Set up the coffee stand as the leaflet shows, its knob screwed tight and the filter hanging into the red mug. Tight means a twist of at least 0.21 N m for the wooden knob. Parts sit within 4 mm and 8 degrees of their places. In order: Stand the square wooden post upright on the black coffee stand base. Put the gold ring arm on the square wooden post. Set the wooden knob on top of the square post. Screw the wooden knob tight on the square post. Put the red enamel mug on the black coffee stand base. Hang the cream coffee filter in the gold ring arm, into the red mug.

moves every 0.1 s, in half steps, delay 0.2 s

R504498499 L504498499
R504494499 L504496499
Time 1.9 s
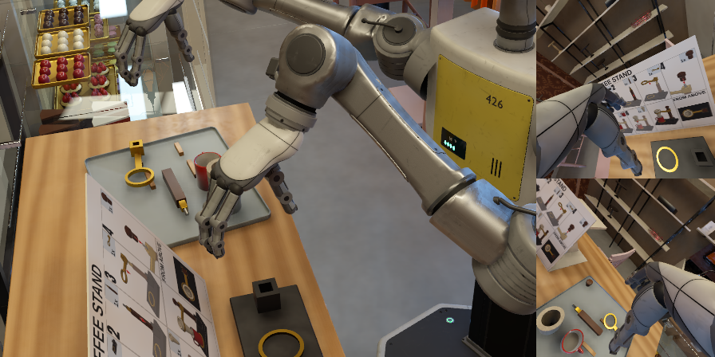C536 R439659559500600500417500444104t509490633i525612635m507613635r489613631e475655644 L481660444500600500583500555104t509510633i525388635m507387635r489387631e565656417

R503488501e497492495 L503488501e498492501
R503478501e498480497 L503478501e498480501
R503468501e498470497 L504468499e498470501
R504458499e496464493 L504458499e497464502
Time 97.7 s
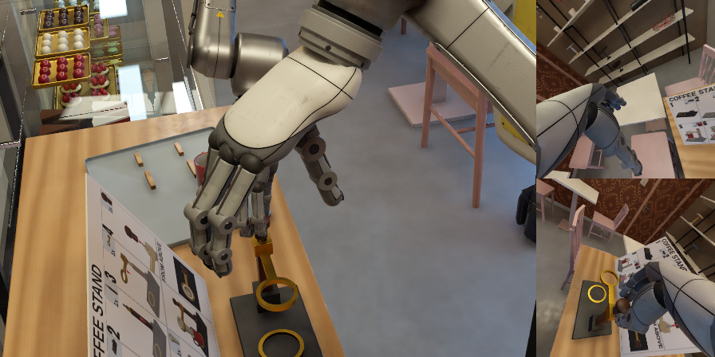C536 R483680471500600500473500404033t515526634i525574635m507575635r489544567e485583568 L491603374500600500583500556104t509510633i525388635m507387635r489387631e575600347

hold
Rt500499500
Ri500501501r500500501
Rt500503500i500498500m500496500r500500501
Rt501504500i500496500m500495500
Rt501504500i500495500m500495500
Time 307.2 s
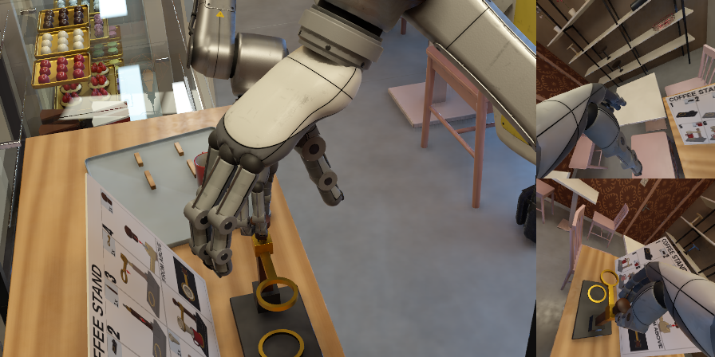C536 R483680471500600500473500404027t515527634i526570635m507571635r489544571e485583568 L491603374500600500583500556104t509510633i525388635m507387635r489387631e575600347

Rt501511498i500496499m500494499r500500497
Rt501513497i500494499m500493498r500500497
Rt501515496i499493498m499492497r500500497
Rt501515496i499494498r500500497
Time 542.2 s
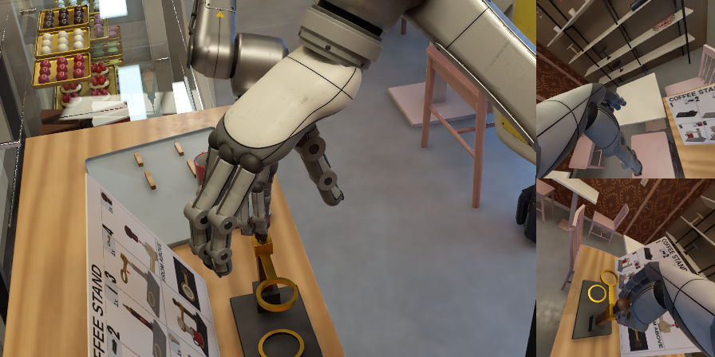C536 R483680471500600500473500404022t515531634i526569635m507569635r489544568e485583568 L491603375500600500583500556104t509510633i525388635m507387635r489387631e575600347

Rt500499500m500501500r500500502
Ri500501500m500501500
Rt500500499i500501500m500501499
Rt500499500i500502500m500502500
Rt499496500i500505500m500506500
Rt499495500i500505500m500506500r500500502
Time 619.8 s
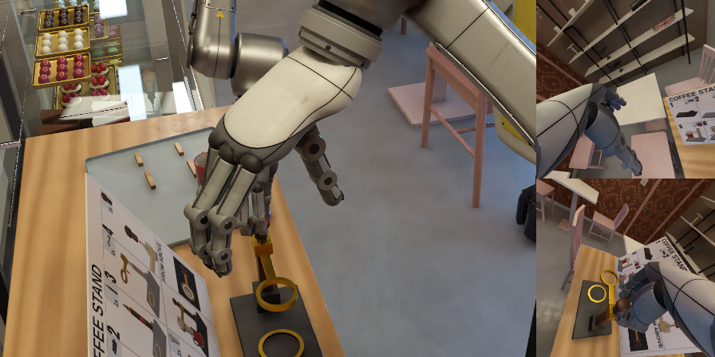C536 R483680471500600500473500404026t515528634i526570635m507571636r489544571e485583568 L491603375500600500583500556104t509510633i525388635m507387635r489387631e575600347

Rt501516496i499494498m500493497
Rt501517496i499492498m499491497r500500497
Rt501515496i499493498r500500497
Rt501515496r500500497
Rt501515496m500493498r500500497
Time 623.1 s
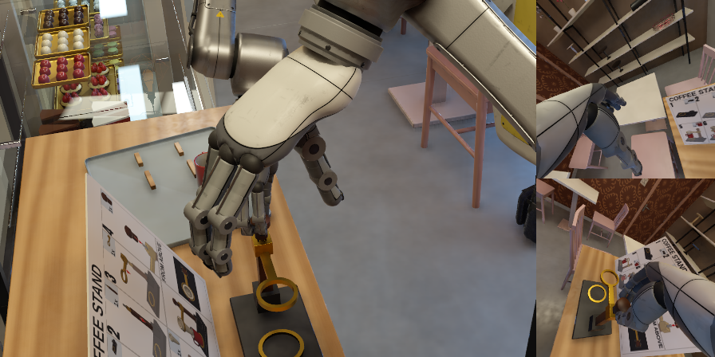C536 R483680471500600500473500404023t515531634i525570634m507570635r489544569e485583568 L491603375500600500583500556104t509510633i525388635m507387635r489387631e575600347

Rt500499500i501500500m500500499r500500502
Ri500501500m500501500
Rt500499500i500501500m500501500
Rt500499500i499502500m500501500
Rt500499500i500502500m500502500
Rt500497500i500503500m500503500
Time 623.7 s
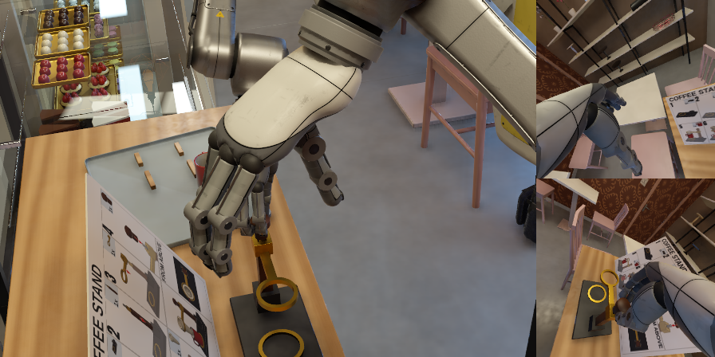C536 R483680471500600500473500404027t515528634i525572635m507571635r489544570e485583568 L491603374500600500583500556104t509510633i525388635m507387635r489387631e575600347

hold
Rm500503500
Ri500502500m500503500r500500501
Rt500499500
Ri500502501
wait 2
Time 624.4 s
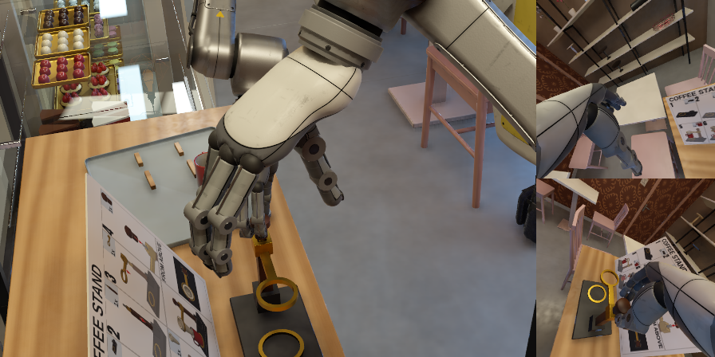C536 R483680471500600500473500404035t514525634i526576635m507577635r489544571e485583568 L491603374500600500583500556104t509510633i525388635m507387635r489387631e575600347

Rt501504500i500497500m500497500
Rt501505500i500494500m500495500
hold
Rt501504500i500495500m500495500
Rt500502499i500499499m500499499
Rt501510497i499496498m500497498r500500498
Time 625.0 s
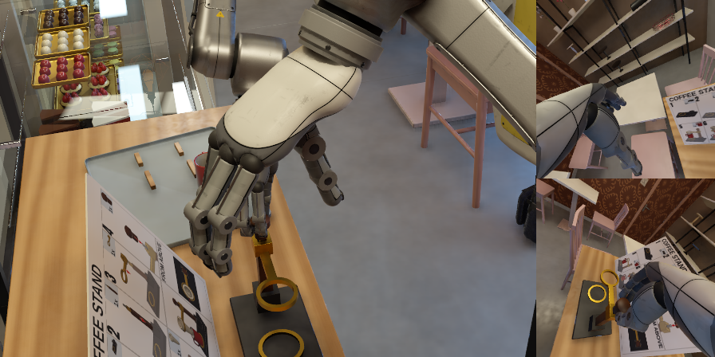C536 R483680471500600500473500404027t515529634i526571636m507572635r489544571e485583568 L491603375500600500583500556104t509510633i525388635m507387635r489387631e575600347

Rt502519494i499492497m500493496r500500497
Rt502522493i499490497m499491497r500500497
Rt502521493r500500497
Rt501521493i498490497m499491497r500500497
Rt501521493i498489497m500491497r500500497
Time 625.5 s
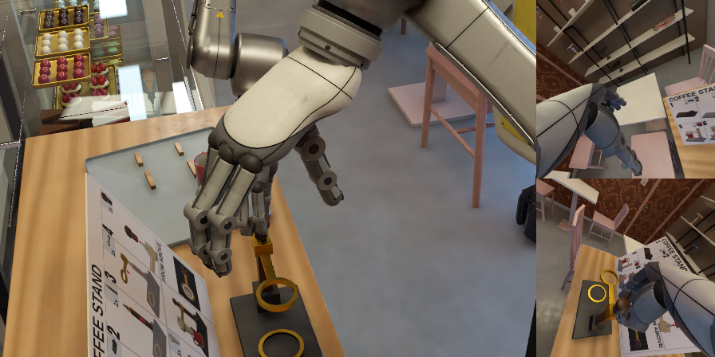C536 R483680471500600500473500404022t516532633i526569635m506570634r489544568e485583568 L491603375500600500583500556104t509510633i525388635m507387635r489387631e575600347

Rt501521493r500501497
Rt501521493r500501497
Rt501511497i499495498m500496498r500500499
Rt500501500i500501500m499500500r500499502
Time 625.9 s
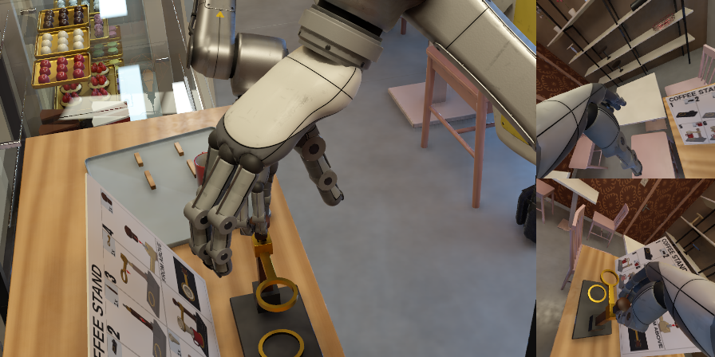C536 R483680471500600500473500404021t516532633i525569635m506569634r489544564e485583568 L491603375500600500583500556104t509510633i525388635m507387635r489387631e575600347

Rt500499500m500501500
Ri500501500m500501500
Ri500501500m500501500
Rt500500499i500502500m500501500
Rt500497500i500503500m500504500
Rm500503500
Rt500498500
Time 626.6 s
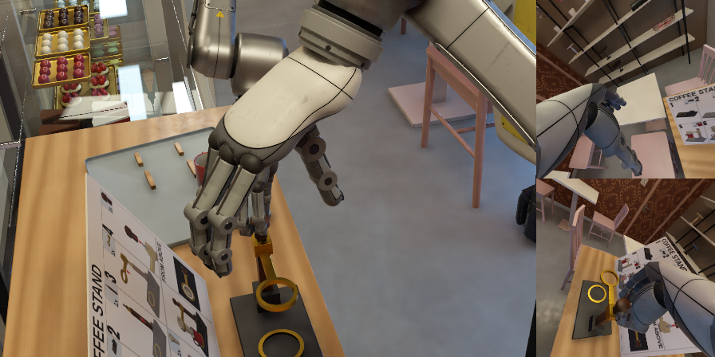C536 R483680471500600500473500404027t515529633i526572635m506572634r489543565e485583568 L491603374500600500583500556104t509510633i525388635m507387635r489387631e575600347

Rt500498500i500502500m500501500r500500502
Rm501502500r500500504
Rt500499501i500502501m501502501r500500504
Rt500499501r500500503
Rr500500502
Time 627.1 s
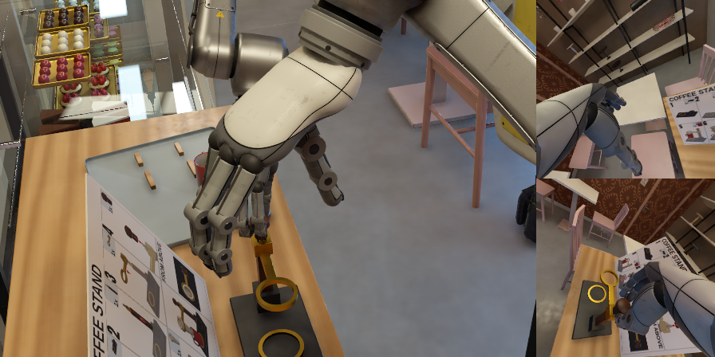C536 R483680471500600500473500404034t515526633i526575635m506575634r489543568e485583568 L491603374500600500583500556104t509510633i525388635m507387635r489387631e575600347

Rt500503500i500497500m500497500
Rt501505500i500494500m500495500r500500501
Rt501505500i500494500m500495500
Rt501505500i500495500m500495500
Rt500502499i500498499m500499499
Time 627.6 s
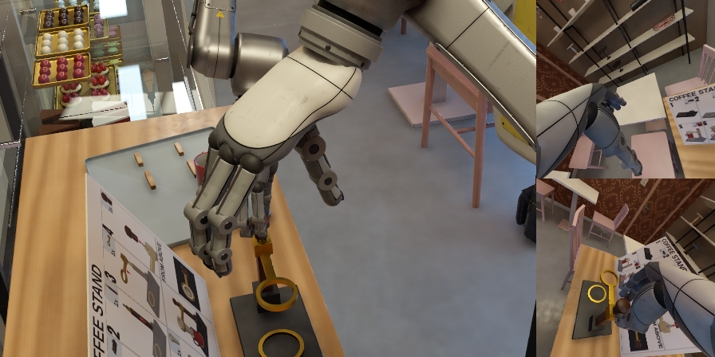C536 R483680471500600500473500404028t515528634i526572636m507573635r489543571e485583568 L491603374500600500583500556104t509510633i525388635m507387635r489387631e575600347

Rt501510497i499495498m500496498r500500498
Rt502519494i499491497m499492496r500500497
Rt502522493i498490497m499491496r500500497
Rt502521494i498490497m499491497r500500497
Rt502522493i498489497m500490497r500500497
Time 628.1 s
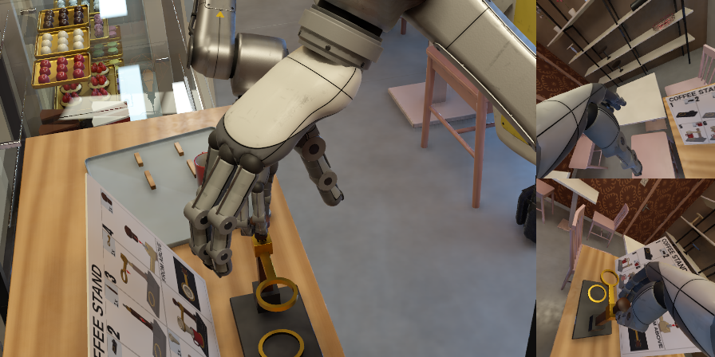C536 R483680471500600500473500404022t515531633i526569635m506570634r489543568e485583568 L491603375500600500583500556104t509510633i525388635m507387635r489387631e575600347

Rt501522493r500500497
Rt501521494m500491497r500501497
Rt501519494i499490497m500492497r500501497
Rt500510498i499495499m500496499r500500499
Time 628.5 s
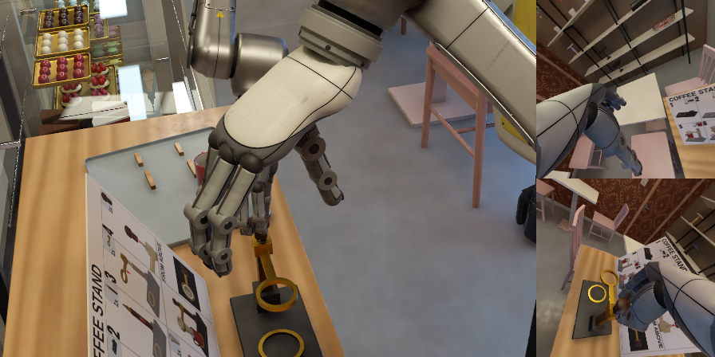C536 R483680471500600500473500404021t515532634i525569635m506569635r489544565e485583568 L491603375500600500583500556104t509510633i525388635m507387635r489387631e575600347

Rt500500499i499500500m500499500r500499502
Rt500499500i500501500m500501500
hold
Ri500501500m500501500
Rt500500499i500502500m500502500
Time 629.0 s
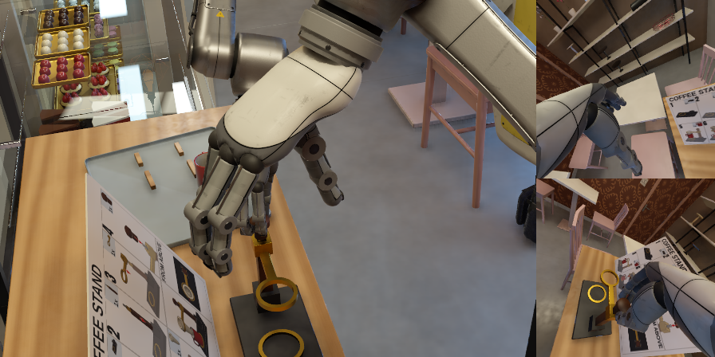C536 R483680471500600500473500404025t515529634i525570635m506570635r489543566e485583568 L491603374500600500583500556104t509510633i525388635m507387635r489387631e575600347

Rt499496500i500505500m500505500
Rt499495500i500505500m500506500r500500503
Ri500504500m500504500r500500504
Rt500499500i500502500r500500504
Rr500500503
hold
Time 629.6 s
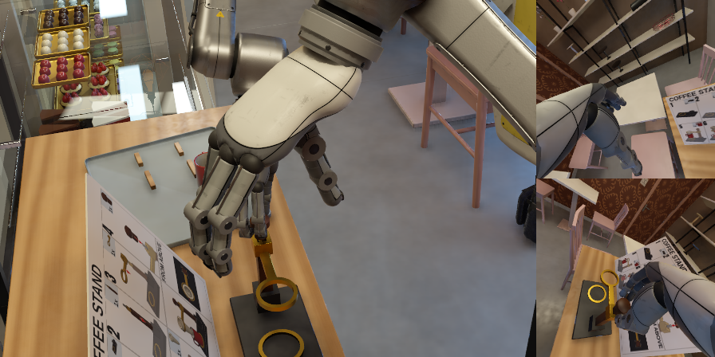C536 R483680471500600500473500404036t514524634i526576635m506577635r489543569e485583568 L491603374500600500583500556104t509510633i525388635m507387635r489387631e575600347

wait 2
Rt500502500i500496500m501497500
Rt501504500i500495500m501496500
Ri500495500m500496500
Rt500503500i500496500m500495500
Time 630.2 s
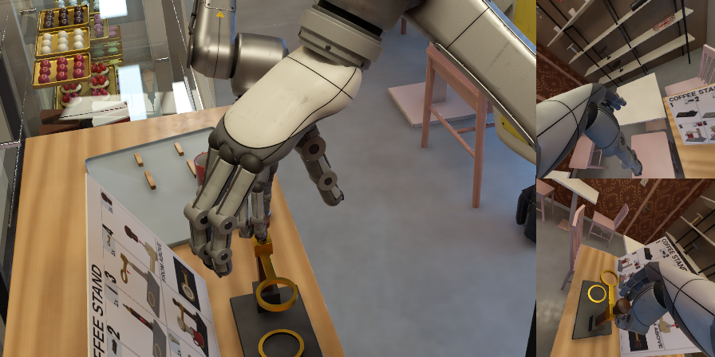C536 R483680471500600500473500404033t515526634i526574635m507575635r489543571e485583568 L491603374500600500583500556104t509510633i525388635m507387635r489387631e575600347

Rt500503500i500497500m500496500
hold
Rt500503499i500498499
Rt501512497i499494498m499495498r500501498
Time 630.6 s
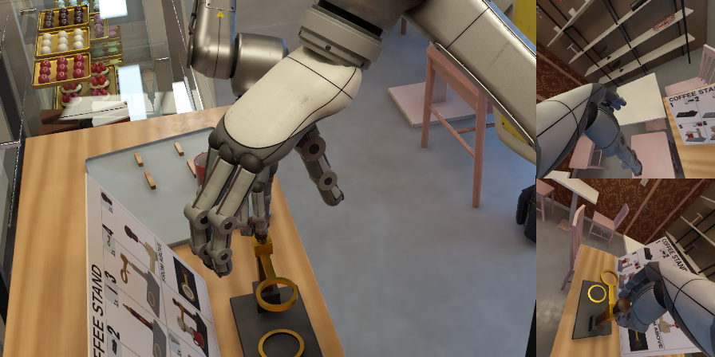C536 R483680471500600500473500404025t515529634i526570636m507571635r489543571e485583568 L491603374500600500583500556104t509510633i525388635m507387635r489387631e575600347

Rt502521494i498490497m499491496r500500497
Rt502522493i498489497m499490496r500500497
Rt501519494r500500497
Rt501514496i499492498m500493498r500500497
Rt500514497r500500497
Rt500513497r500501497
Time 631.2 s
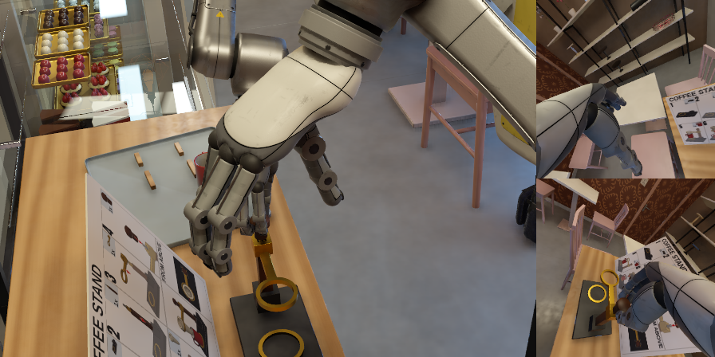C536 R483680471500600500473500404022t515531633i525568635m506569635r489544567e485583568 L491603375500600500583500556104t509510633i525388635m507387635r489387631e575600347

Rt500512497i499493498m500494498r500501497
Rt500506498i500497499m500497499r500500499
Rt500501500i500501500m500501500r500499502
Rt500500499
Rt500499500m500501500
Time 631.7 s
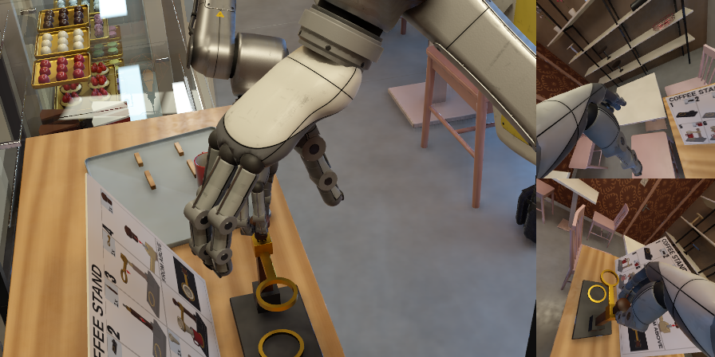C536 R483680471500600500473500404023t515530634i526568635m506569635r489544563e485583568 L491603374500600500583500556104t509510633i525388635m507387635r489387631e575600347

Ri500501500m500501500
Rt500499500m500501500
Rt499496500i500506500m500505500
Ri500506500m500505500r500500503
Rr500500504
Rt500499500r500500504
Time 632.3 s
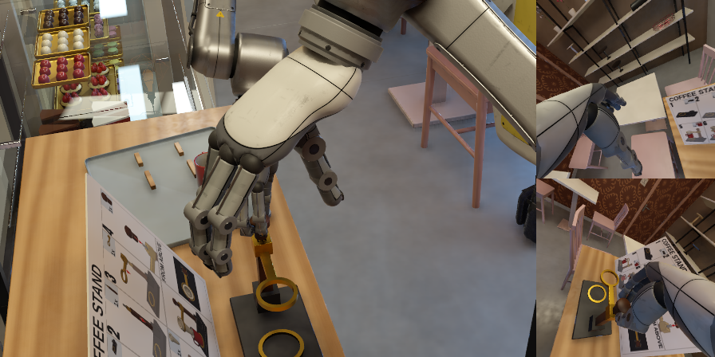C536 R483680471500600500473500404028t515527634i526571635m506572635r489543566e485583568 L491603374500600500583500556104t509510633i525388635m507387635r489387631e575600347

Rr500500503
hold
hold
hold
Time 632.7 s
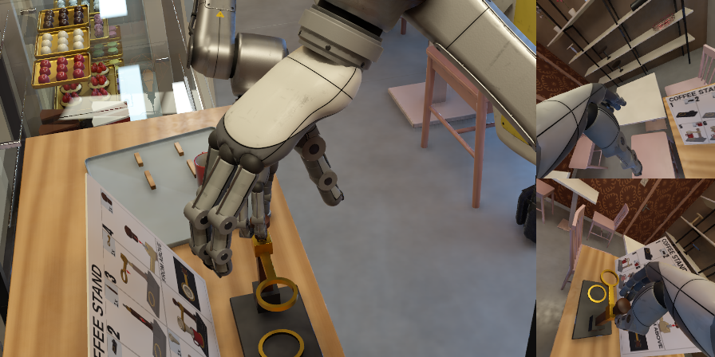C536 R483680471500600500473500404036t514525634i526576635m506576635r489543571e485583568 L491603374500600500583500556104t509510633i525388635m507387635r489387631e575600347

Rt500503500i500496500m500497500
Rt501504500i500495500m500495500
Ri500495500
Rt500503501i500495500m500495500
Rt500503501i500497500
Rt501503500
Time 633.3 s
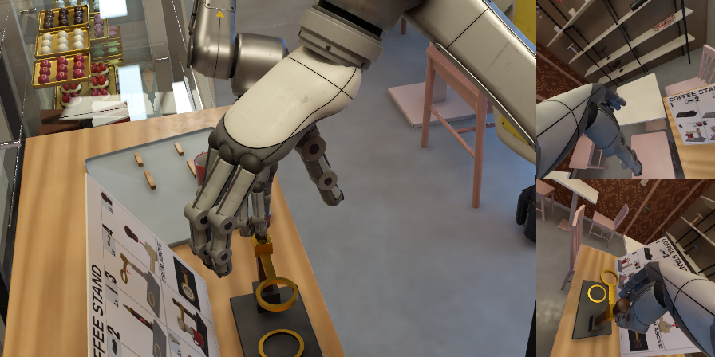C536 R483680471500600500473500404027t515528634i526571635m506572635r489543571e485583568 L491603374500600500583500556104t509510633i525388635m507387635r489387631e575600347

Rt500505499i499498499m500498499
Rt501513496i499494498m500494497r500500498
Rt501518494i499491497m500491496r500500497
Rt501516495i499492498m500492497r500500497
Rt501516496i499491498m500492497r500500497
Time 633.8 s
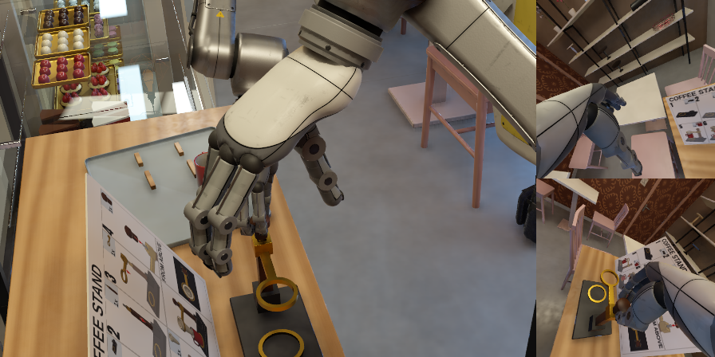C536 R483680471500600500473500404022t515531634i526569635m507569635r489543569e485583568 L491603375500600500583500556104t509510633i525388635m507387635r489387631e575600347

Rt500508498i499496499m500496499r500500499
Rt500500501i500501500m499500500r500500502
Rt500499500m500501500r500500502
Ri500501500m500501500
Rt500500499i500501500m500501500
Rt500499500i500502500m500501500
Rt499496500i500505500m500505500
